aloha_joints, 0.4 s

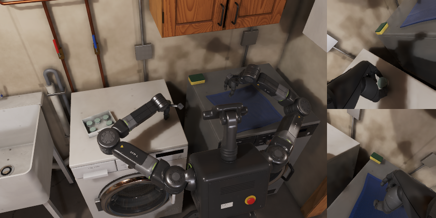R joints 116 50 -61 108 -102 96 -123, 549 -199 126, 0 14 -99, 100 0 0, 28, tips 15 17 124, 15 76 126, 6 44 74, -10 40 66, -21 39 60. L joints 123 51 -91 113 79 -68 43, 554 147 15, 0 0 -100, -92 40 0, 16, tips 15 -26 124, 15 -69 125, 6 -44 72, -10 -40 64, -21 -39 58. Torso joints 105. Camera -442 386 1081, 69 -15 -70, -23 -97 -1
[2.139, 0.883, -1.585, 1.977, 1.374, -1.182, 0.754, 0.16, 0.015, -0.026, 0.124, 0.015, -0.069, 0.125, 0.006, -0.044, 0.072, -0.010, -0.040, 0.064, -0.021, -0.039, 0.058, 2.018, 0.874, -1.069, 1.883, -1.776, 1.670, -2.145, 0.29, 0.015, 0.017, 0.124, 0.015, 0.076, 0.126, 0.006, 0.044, 0.074, -0.010, 0.040, 0.066, -0.021, 0.039, 0.060, 0.105]

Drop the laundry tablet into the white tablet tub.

[2.226, 0.934, -1.552, 1.925, 1.507, -1.245, 0.629, 0.01, 0.016, -0.040, 0.120, 0.017, -0.054, 0.122, 0.006, -0.044, 0.067, -0.010, -0.040, 0.060, -0.020, -0.040, 0.054, 2.022, 0.873, -1.067, 1.883, -1.774, 1.673, -2.144, 0.29, 0.015, 0.017, 0.124, 0.015, 0.076, 0.126, 0.006, 0.044, 0.075, -0.010, 0.040, 0.066, -0.021, 0.039, 0.059, 0.104]
